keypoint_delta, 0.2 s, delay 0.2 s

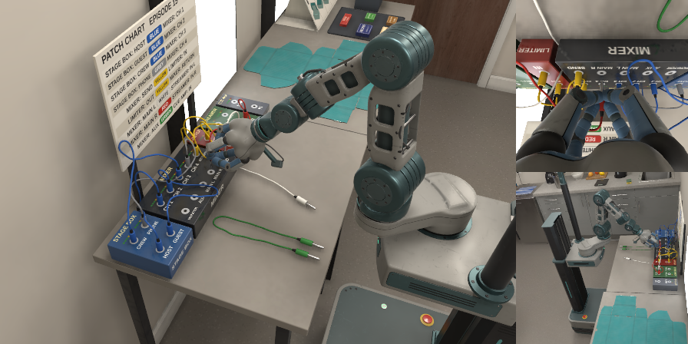R -92 787 897, -67 70 25, -71 -50 -49, 6, tips 0 -7 158, 11 0 158, 0 18 156, -19 0 157. Base. Camera 1758, 1 68 73, 100 -2 0

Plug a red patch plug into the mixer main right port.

R500504500495496498503502504t500508495i487500492m500491495r510500496 B500500500
